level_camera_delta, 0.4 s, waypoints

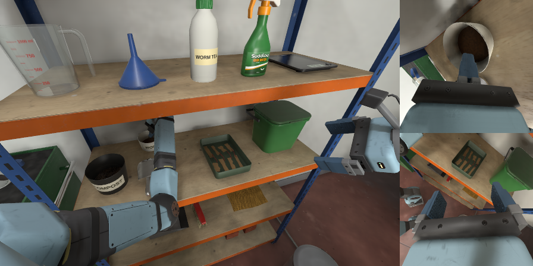R 296 246 295, -51 57 65, 53 -39 76, 94. L -238 493 682, -48 85 22, 77 53 -36, 0. Camera 579, 0 58 81, 100 0 0

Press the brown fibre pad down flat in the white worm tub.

R500500500 L492541505494501489500
